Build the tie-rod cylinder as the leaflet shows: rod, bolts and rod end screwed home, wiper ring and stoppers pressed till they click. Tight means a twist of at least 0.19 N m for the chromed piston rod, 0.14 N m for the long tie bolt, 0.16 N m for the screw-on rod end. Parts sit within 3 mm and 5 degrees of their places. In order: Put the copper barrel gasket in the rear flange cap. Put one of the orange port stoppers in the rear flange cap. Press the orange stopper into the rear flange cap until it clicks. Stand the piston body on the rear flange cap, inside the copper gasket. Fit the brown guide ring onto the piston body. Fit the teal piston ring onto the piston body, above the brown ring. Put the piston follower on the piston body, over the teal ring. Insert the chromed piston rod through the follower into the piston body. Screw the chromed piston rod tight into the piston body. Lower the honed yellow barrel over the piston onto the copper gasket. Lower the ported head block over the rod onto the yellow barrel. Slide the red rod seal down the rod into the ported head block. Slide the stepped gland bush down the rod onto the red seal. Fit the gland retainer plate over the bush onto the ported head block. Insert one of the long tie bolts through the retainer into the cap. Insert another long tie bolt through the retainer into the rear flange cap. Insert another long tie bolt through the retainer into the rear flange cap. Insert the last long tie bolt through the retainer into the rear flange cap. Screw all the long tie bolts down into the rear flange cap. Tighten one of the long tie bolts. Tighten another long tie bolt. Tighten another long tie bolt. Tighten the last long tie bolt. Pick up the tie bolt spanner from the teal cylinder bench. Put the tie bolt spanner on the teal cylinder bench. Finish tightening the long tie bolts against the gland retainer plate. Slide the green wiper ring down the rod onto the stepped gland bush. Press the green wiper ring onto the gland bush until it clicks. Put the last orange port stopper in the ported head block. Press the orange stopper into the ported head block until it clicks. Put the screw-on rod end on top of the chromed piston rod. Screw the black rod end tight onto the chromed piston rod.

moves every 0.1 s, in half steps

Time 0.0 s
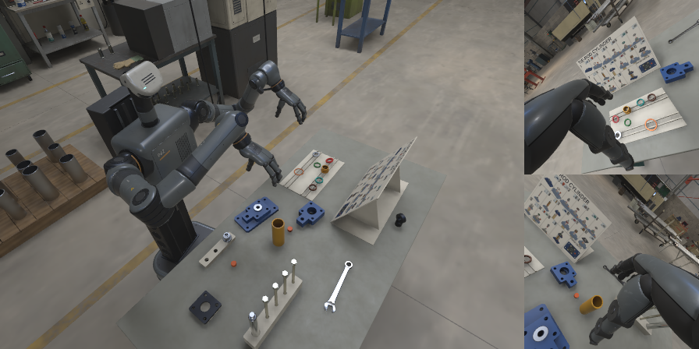C545 R488683434500600500590500456096t517487622i529606624m506607625r482607621e415651373 L517690527500600500410500544096t517513622i529394623m506393625r482393621e453712574

hold
Lm500502500
Lm500519499r501511502
Lm500544486r504542495
Li500501500m500556464r505563468
Lm500542457r504552450
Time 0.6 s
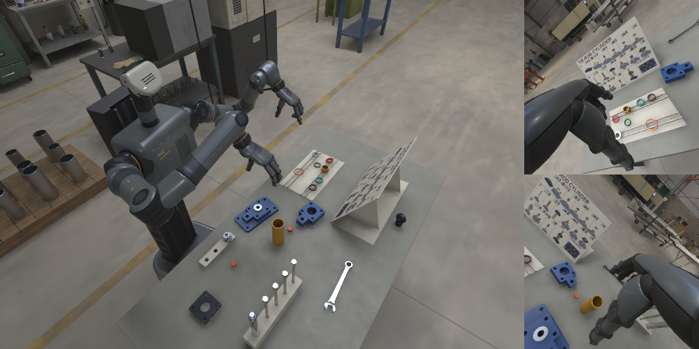C545 R488683434500600500590500456096t517487622i529606624m506607625r482607621e415651373 L517690527500600500410500544076t517513622i529395624m506446601r487448604e453712574

Lm500519468r501525456
hold
Lm500502494r500501493
Li500501501m500500496r500499495
L504514497500504500500t500494502i499511502e488498511
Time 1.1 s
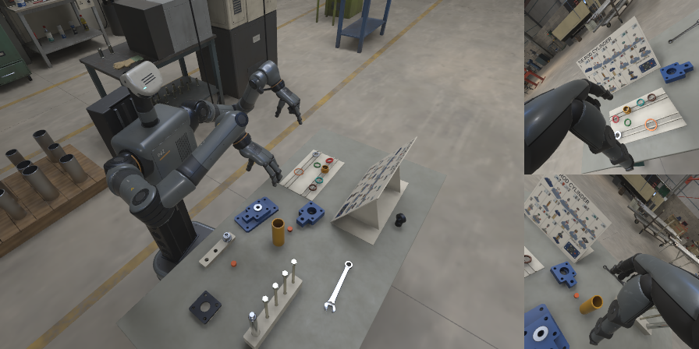C545 R488683434500600500590500456096t517487622i529606624m506607625r482607621e415651373 L517690527500600500411500545070t517513622i529395624m506456576r487460569e453712574

L509538492500510500500t500489502i498517500e469494528
L512562488500516498500t500488502i499514499e456496535
L515582483498522498500t500489499i499510492e457512521
L519592482498524498500t500490494
L521596480498526498500t500490490i500504493
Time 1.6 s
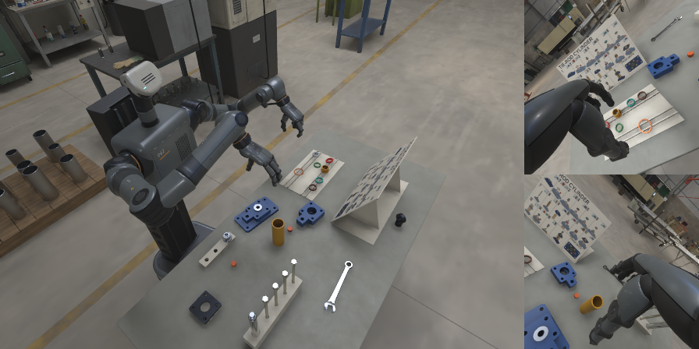C545 R488683434500600500590500456096t517487622i529606624m506607625r482607621e415651373 L521710523500600499420501560042t517494621i527416618m506456575r487460567e443714579

L521596480500526498500t500495493i500503494
L521596480500524498500t500496493
L519594480498524498500t500497500i500503499m500500499r500500499
L519594480498526498500t500490499i499509498m500500497r500500497
L519596480500526498500t500499498i500500499m500501500r500501500
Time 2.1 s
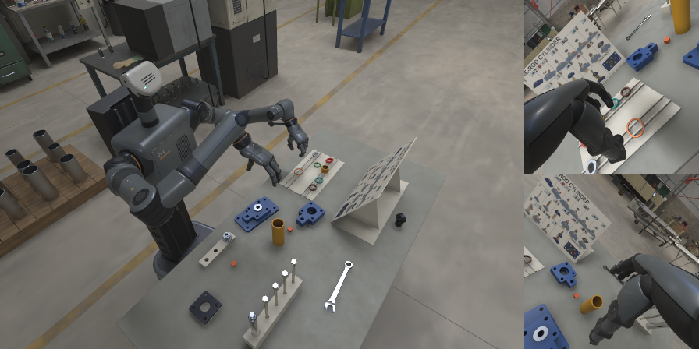C545 R488683434500600500590500456096t517487622i529606624m506607625r482607621e415651373 L527736517501600498437502578029t517485615i527424613m506456574r487459565e439720576

L519594482500524498500m500500501r500500501
L517580484500520498500
L512560488500516500500i500498501
L507536493498510500500
L501514496
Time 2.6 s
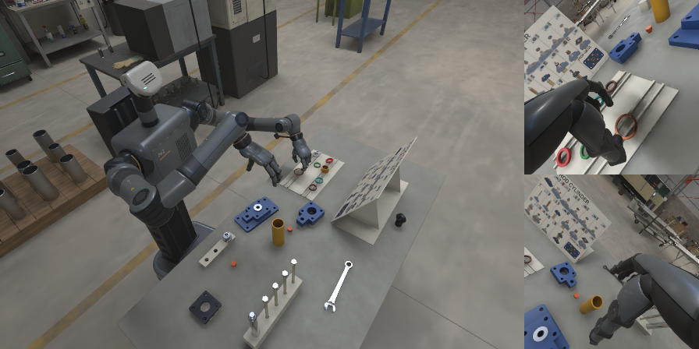C545 R488683434500600500590500456096t517487622i529606624m506607625r482607621e415651373 L530753514501600497450503586034t517488612i527419613m506456575r487460567e441723573

L500502500500500498500
hold
hold
L500504498
L498516498500502500500
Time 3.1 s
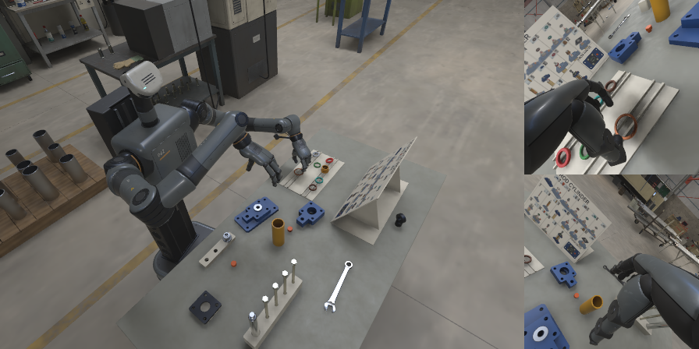C545 R488683434500600500590500456096t517487622i529606624m506607625r482607621e415651373 L530754514501600497450503586034t517488612i527419613m506456575r487460567e440723573

L498524498
L498526498
L498524498
L500524500
L500520500
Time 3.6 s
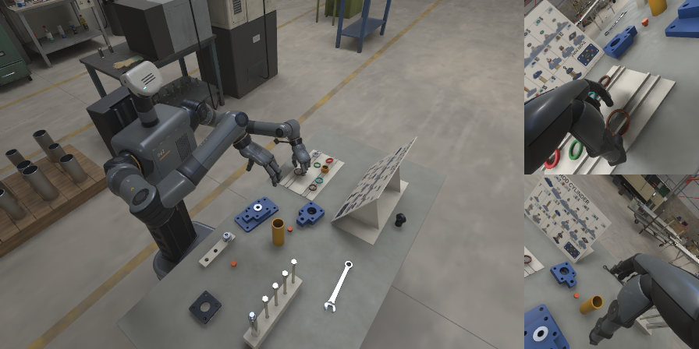C545 R488683434500600500590500456096t517487622i529606624m506607625r482607621e415651373 L530761513501600497450503587034t517488612i527419613m506456575r487460567e439725572

L500516500
L500510500
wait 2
Lt500500499i500500499
Lt500496496i500504496
L500502500t500495496i500505496
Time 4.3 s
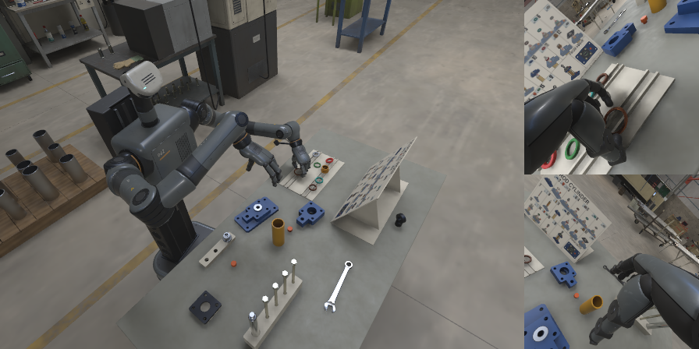C545 R488683434500600500590500456096t517487622i529606624m506607625r482607621e415651373 L530762513501600497450503587031t517486610i527422611m506456575r487460567e439725571

hold
L500504500t500497499i500504499
Lt500495500i499505500
L500504500t500499500i500501500
Lt501496499i500503499m500500499r500500499
Li500504498m500500497r500500497
hold
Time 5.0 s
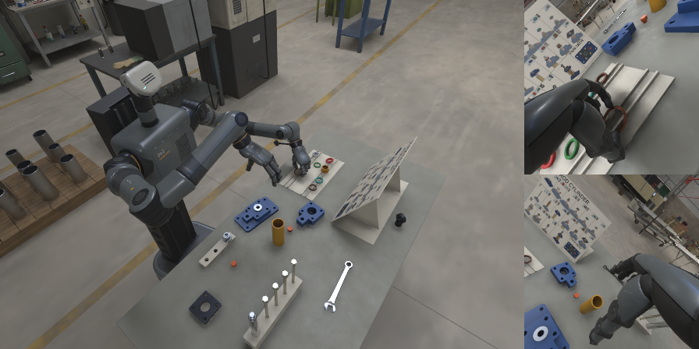C545 R488683434500600500590500456096t517487622i529606624m506607625r482607621e415651373 L530763513502600497450503587026t517483608i527424609m506456573r487459565e439726571

Lt500495500m500500497r500500497
L498498500t500495499i499506498m500500497r500500497
L498476498500502500500
L497452494500504500500t501493499m500500497r500500497
L479444474500514500500
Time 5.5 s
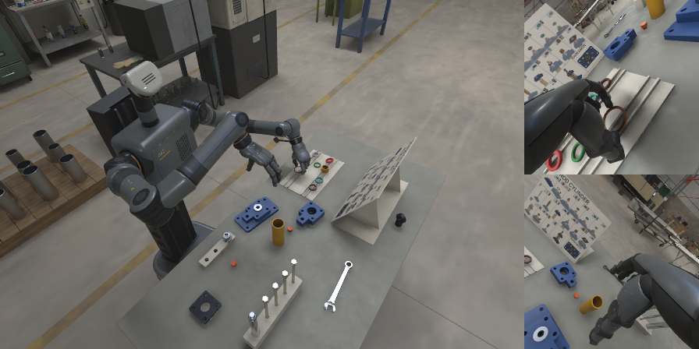C545 R488683434500600500590500456096t517487622i529606624m506607625r482607621e415651373 L530758513501600497452503588026t517483608i527424609m506456570r487459561e439724572

L458450451500522500500i499507498m500500497r500500497
L442470434500524500500
L436488425500522502500m500500497r500499498
L434496421500522502500e499514484
L432496422498522500500m500500497r500499498
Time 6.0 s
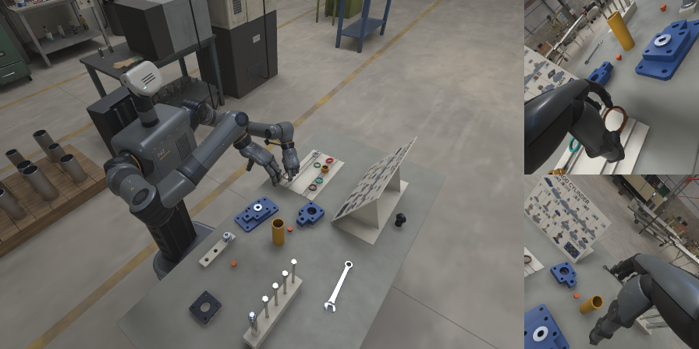C545 R488683434500600500590500456096t517487622i529606624m506607625r482607621e415651373 L513751493501600497473503596026t517483608i527424609m506456565r487459558e440725571

L432496422498522500500
L432496422498522500500
L434496421500522500500
L434496423500522502500
L434494421498522502500
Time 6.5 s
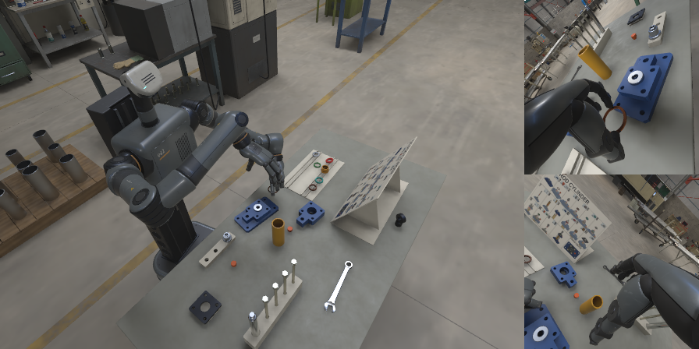C545 R488683434500600500590500456096t517487622i529606624m506607625r482607621e415651373 L495750471500600497494503600026t517483608i527424609m506456564r487458557e444727565

L432496422498522500500
L432496424500522500500
L437500427500522500500e520516455
L455516448498518500500e508516466
L474530472498514500500e499510482
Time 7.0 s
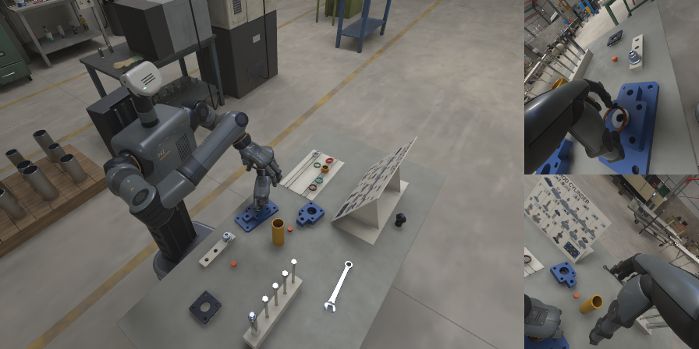C545 R488683433500600500590500456096t517487622i529606624m506607625r482607621e415651373 L480751453499600497513503599026t517483608i527424609m506456564r487458557e449731555

L490522490498508500500
L498508498
hold
L500500500
hold
L500502498
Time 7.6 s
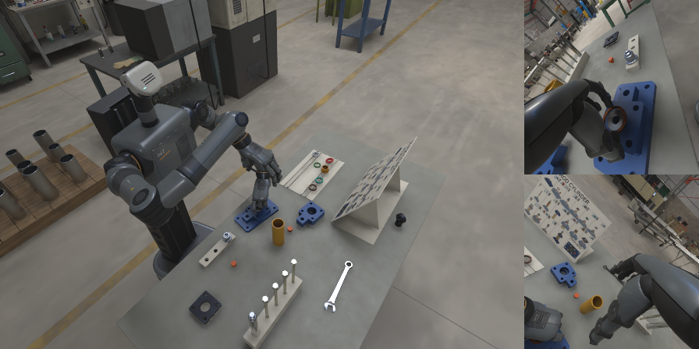C545 R488683434500600500590500456096t517487622i529606624m506607625r482607621e415651373 L479753453499600496515504599026t517483608i527424609m506456564r487458557e448732554

L500504498
L500508498
L498512498
L498514500
L500510500
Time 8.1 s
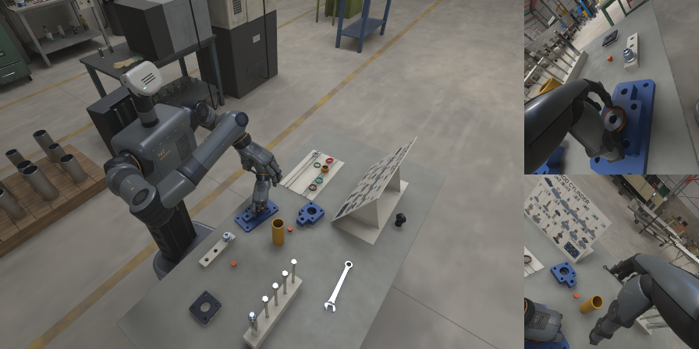C545 R488683434500600500590500456096t517487622i529606624m506607625r482607621e415651373 L479756452499600496515504599026t517483608i527424609m506456564r487458557e447732554

hold
L500502500
hold
hold
L500498500t502495499i500505499r500499500
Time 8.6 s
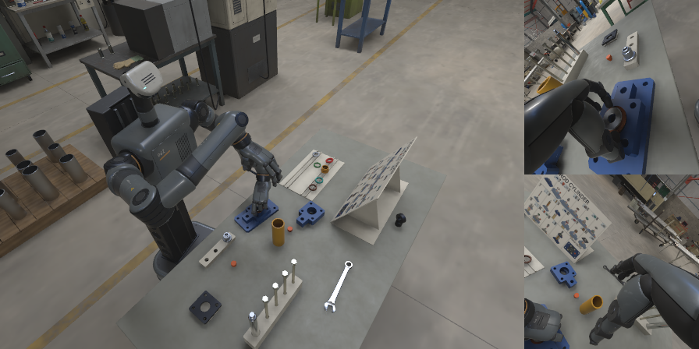C545 R488683434500600500590500456096t517487622i529606624m506607625r482607621e415651373 L479757452499600496515504599026t517483608i527424609m506456564r487458557e447732554

Lt501498500i500502500
L500496500t500501500i500499500r500501500
L500496500t499502500i500498500r500501500
L500496500t499503500i500497500
L500494500t499505503i500496503m500501504r500501503
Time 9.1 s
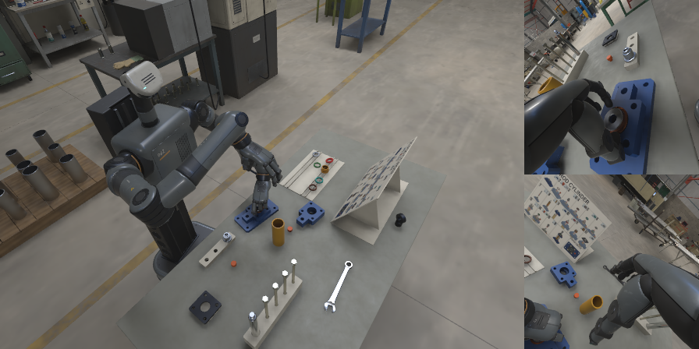C545 R488683434500600500590500456096t517487622i529606624m506607625r482607621e415651373 L479756452499600496515504599030t517485608i527422609m506456564r487459557e448732554

L500478500t500504503m500501507r500501505
L500464500m500500508r500500507
L500458500m500500506r500501506
L500464500m500500504r500500505
L500478500m500500503
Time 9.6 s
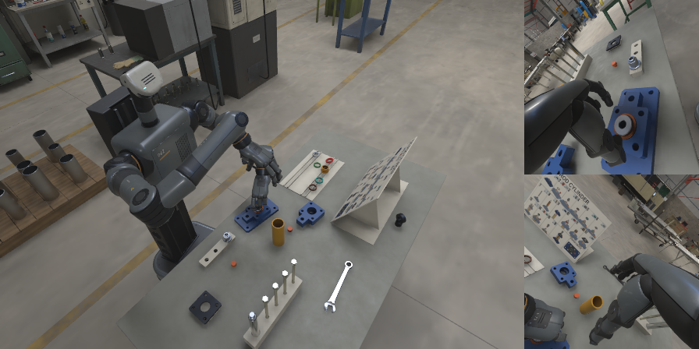C545 R488683434500600500590500456096t517487622i529606624m506607625r482607621e415651373 L479747452499600496515504599033t517488611i527420612m506457573r487460565e451730554

L500492500
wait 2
Li500500501
Lt500501503i500497505
Lt500508509i501489511
Lt500517511i501481511
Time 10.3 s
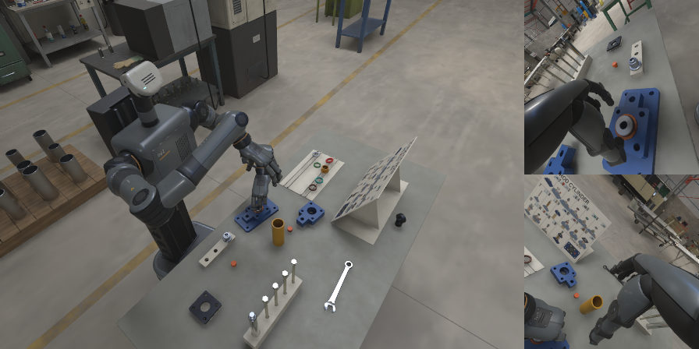C545 R488683434500600500590500456096t517487622i529606624m506607625r482607621e415651373 L479747452499600496515504599042t516493617i528411621m506457575r487460566e451730553

Lt500520508i501483507
Lt501516502
Li501495499
Lt500504499
hold
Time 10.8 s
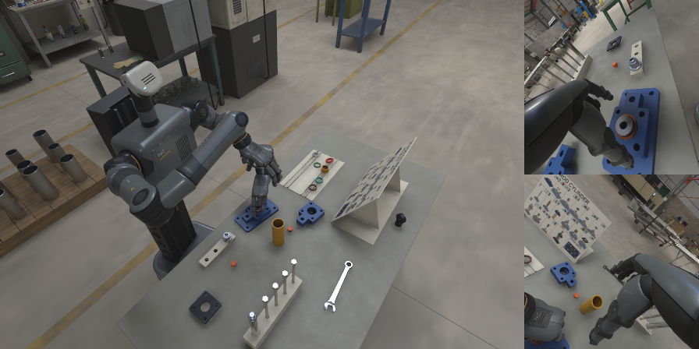C545 R488683434500600500590500456096t517487622i529606624m506607625r482607621e415651373 L479747452499600496515504599070t517513622i529396624m506457575r487460566e451730553

Lt500501500
hold
L500496500t500497501i499507501
L511478502500502500500t500492502i499513502
L527464505t500489502i499515501
L560474507t500490501i499513500
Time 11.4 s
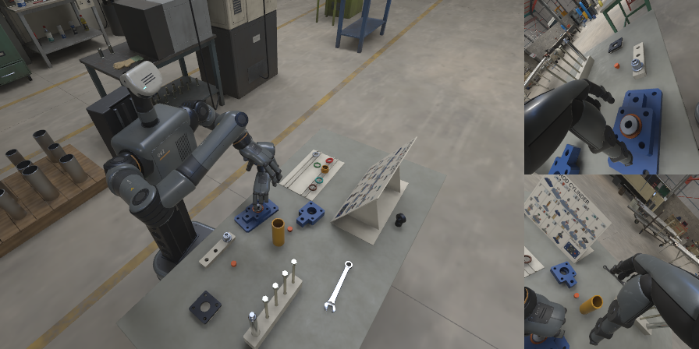C545 R488683434500600500590500456096t517487622i529606624m506607625r482607621e415651373 L482743453499600496516504599057t517506624i528407625m506457575r487460566e454729553

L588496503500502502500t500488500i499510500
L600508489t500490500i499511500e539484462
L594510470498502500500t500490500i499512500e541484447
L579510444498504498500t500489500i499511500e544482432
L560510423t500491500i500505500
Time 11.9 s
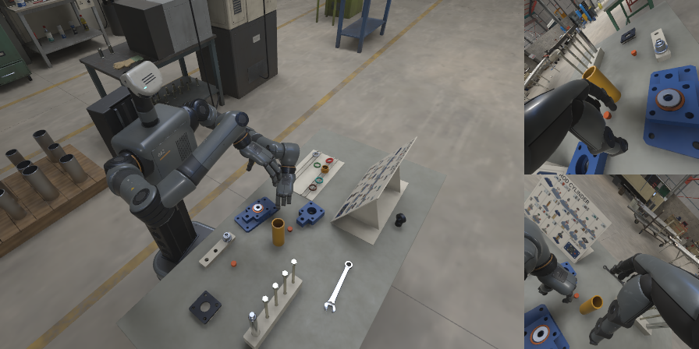C545 R488683434500600500590500456096t517487622i529606624m506607625r482607621e415651373 L506744447497600495518505598033t517490624i526425625m506457575r487460566e465724541

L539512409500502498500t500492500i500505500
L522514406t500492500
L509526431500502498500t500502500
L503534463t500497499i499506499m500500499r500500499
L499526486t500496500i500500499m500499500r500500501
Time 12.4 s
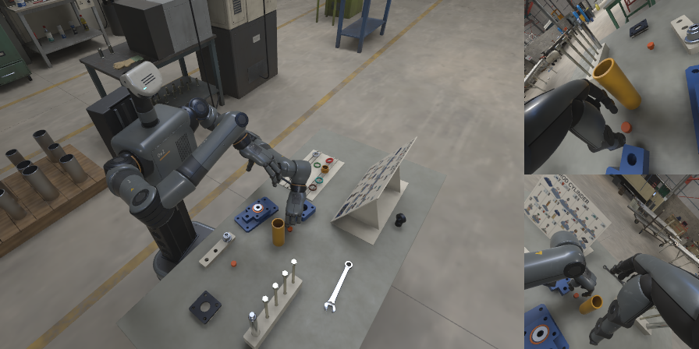C545 R488683433500600500590500456096t517487622i529606624m506607625r482607621e415651373 L512749428497600496520504598023t517483624i526430625m506457575r487460566e471720524

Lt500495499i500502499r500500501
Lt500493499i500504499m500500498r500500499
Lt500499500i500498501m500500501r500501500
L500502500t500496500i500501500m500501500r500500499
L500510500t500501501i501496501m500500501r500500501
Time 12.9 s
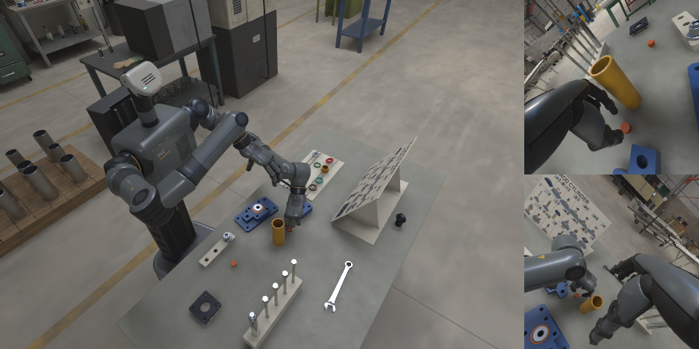C545 R488683434500600500590500456096t517487622i529606624m506607625r482607621e415651373 L512751427498600495520505598016t517477623i525432625m506456574r487460566e470721523

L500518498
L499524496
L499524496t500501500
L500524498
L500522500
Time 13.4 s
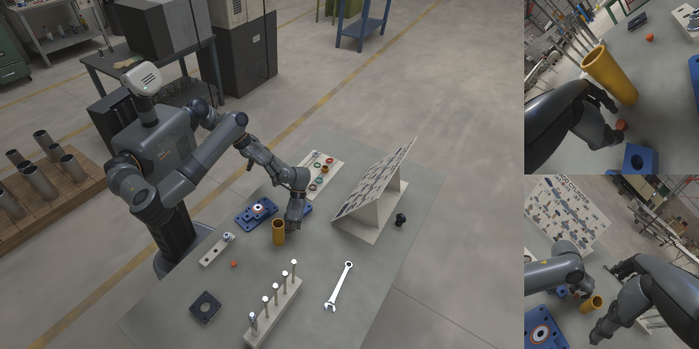C545 R488683434500600500590500456096t517487622i529606624m506607625r482607621e415651373 L512756427498600496520505598017t517477624i526430625m506456574r487460567e469722523

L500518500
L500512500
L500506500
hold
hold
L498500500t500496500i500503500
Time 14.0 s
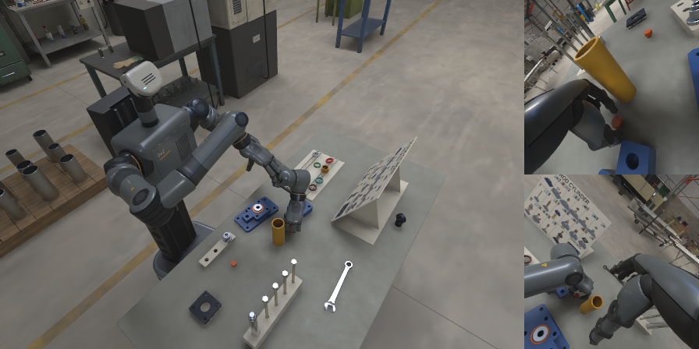C545 R488683434500600500590500456096t517487622i529606624m506607625r482607621e415651373 L512760427498600495520505598018t517478624i526430625m506456574r487460567e469723522

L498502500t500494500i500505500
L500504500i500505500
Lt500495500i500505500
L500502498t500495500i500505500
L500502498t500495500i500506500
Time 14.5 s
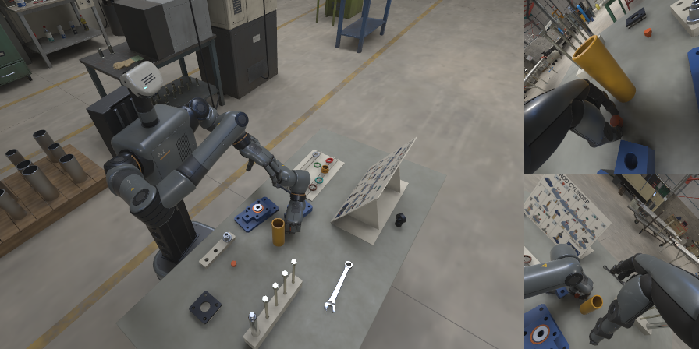C545 R488683434500600500590500456096t517487622i529606624m506607625r482607621e415651373 L512761426498600495520505598008t517471624i525436625m506456574r487460567e468723522

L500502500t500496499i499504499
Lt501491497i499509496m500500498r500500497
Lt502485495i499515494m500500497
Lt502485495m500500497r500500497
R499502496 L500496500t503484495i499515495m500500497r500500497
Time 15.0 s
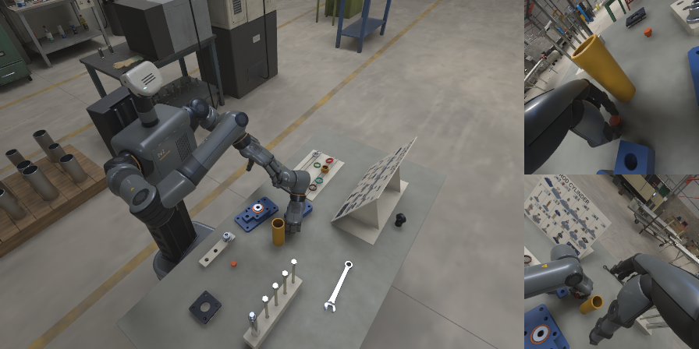C545 R488683434500600500590500456096t517487622i529606624m506607625r482607621e415651373 L512761426498600495520505598006t516469623i525438625m506456572r487460564e468723522

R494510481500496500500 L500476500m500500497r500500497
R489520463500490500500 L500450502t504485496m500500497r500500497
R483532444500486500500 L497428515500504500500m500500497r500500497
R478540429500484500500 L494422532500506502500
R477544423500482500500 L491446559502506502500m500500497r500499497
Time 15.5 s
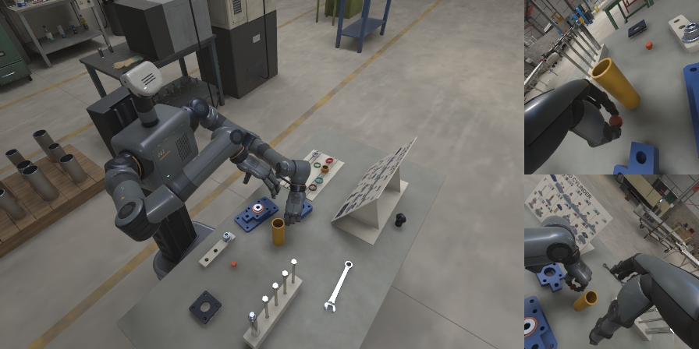C545 R485690422500600500593500464096t517487622i529606623m506607625r482607621e404656364 L512747430498600495522505597005t516469623i525438625m506456567r487460559e471720525

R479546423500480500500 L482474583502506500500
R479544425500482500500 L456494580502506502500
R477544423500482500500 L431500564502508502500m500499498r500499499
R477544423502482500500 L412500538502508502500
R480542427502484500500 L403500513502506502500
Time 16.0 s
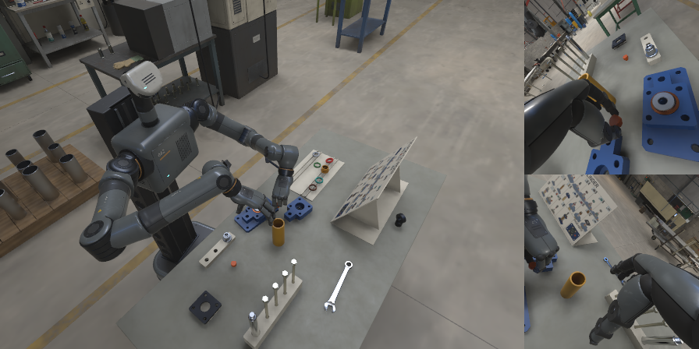C545 R479703401500600500598500482096t517487622i529606623m506607625r482607621e382662354 L498744447498600497528504596006t516469623i525438625m506455564r487458557e464724543

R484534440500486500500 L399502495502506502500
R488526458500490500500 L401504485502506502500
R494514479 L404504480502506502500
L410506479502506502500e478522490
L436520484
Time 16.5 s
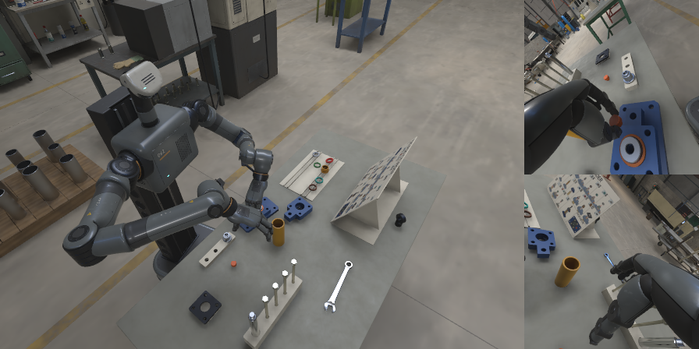C545 R477708391500600500599500489096t517487622i529606623m506607625r482607621e373664353 L471745443498600499533502594006t516469623i525438625m506455564r487458557e457730544

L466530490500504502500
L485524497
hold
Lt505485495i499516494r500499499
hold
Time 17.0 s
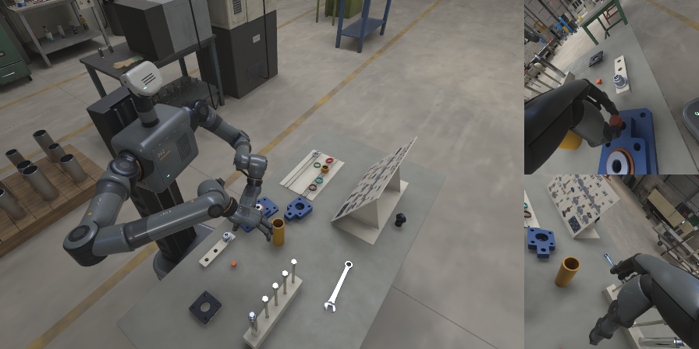C545 R477708391500600500599500489096t517487622i529606623m506607625r482607621e373664353 L467749442497600499534502594006t516469623i525438625m506455564r487458557e455731544

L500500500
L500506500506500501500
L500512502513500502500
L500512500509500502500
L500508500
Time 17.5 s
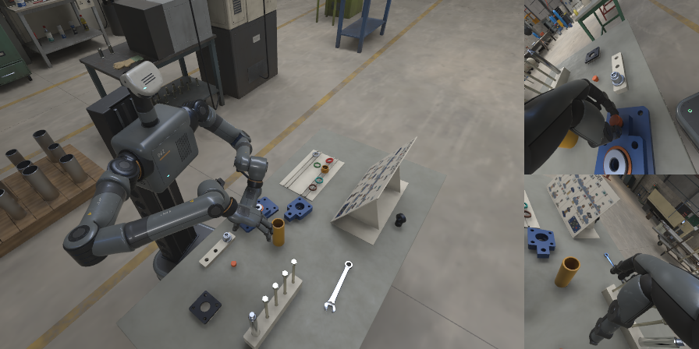C545 R477708391500600500599500489096t517487622i529606623m506607625r482607621e373664353 L467751442496600505534497594006t517469623i525438625m506455564r486457556e456731542

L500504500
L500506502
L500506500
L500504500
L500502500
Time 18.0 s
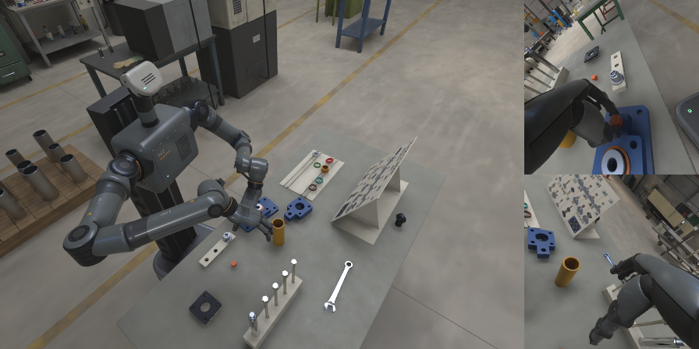C545 R477708391500600500599500489096t517487622i529606623m506607625r482607621e373664353 L467752442495600505534497594006t517469623i525438625m506455564r486457556e456731543

hold
hold
Lt502492498i499508497
L498500500t500501500i500501500
L498498500i500499500
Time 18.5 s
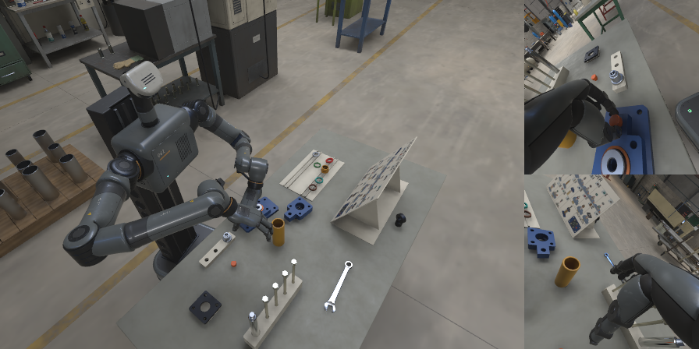C545 R477708391500600500599500489096t517487622i529606623m506607625r482607621e373664353 L467752442495600505534497594007t516470623i525437625m506455564r486457556e456731543

Lt500501500i500498500
L500496500t500502500i500498500
L500494500t500503500i500498500
L500488500t501507500i501494500m500501504r500502504
L500482498m500500506r500503506
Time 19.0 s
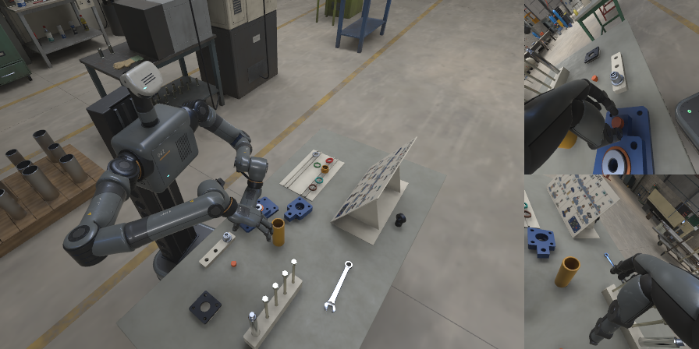C545 R477708391500600500599500489096t517487622i529606623m506607625r482607621e373664353 L466751442495600505534497594013t516474623i525433625m506455565r486457557e456731542

L493484487m500500506r500502507
L485492474m500500506r500501506
L485500474m500501505r500500505
L488504480
L494506491m500500502
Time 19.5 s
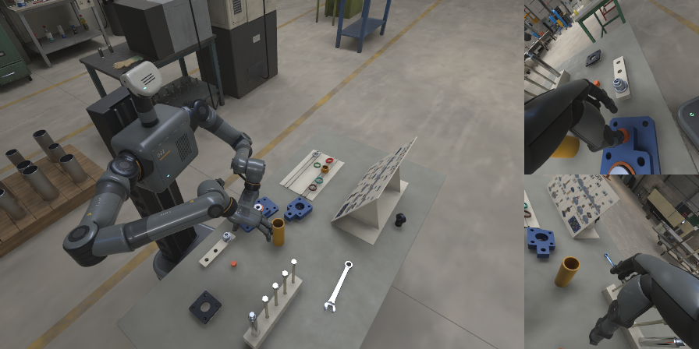C545 R477708391500600500599500489096t517487622i529606623m506607625r482607621e373664353 L464749437495600505534497594019t517478623i526429625m506456574r487460566e458731538

L498510498
L500510500
L500508500
L500508500
hold
